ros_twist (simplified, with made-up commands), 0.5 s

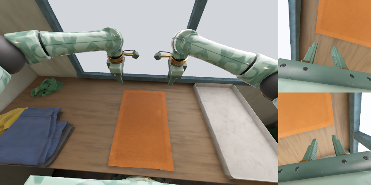R 559 -138 977, 14 0 -99, 99 -1 14, 39. L 562 122 979, 15 0 -99, -99 1 -15, 40. Base. Head 3 50. Camera 151 4 1348, 64 3 -76, 5 -100 0

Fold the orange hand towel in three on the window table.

right_twist: {linear: {x: 0.002, y: 0.000, z: -0.104}, angular: {x: 0.00, y: 0.02, z: 0.00}}
right_gripper: {position: 0.039}
left_twist: {linear: {x: 0.002, y: 0.000, z: -0.103}, angular: {x: 0.00, y: 0.02, z: 0.00}}
left_gripper: {position: 0.040}
cmd_vel: {linear: {x: 0.000, y: 0.000}, angular: {z: 0.000}}
head: {pan: 0.00, tilt: 0.00}
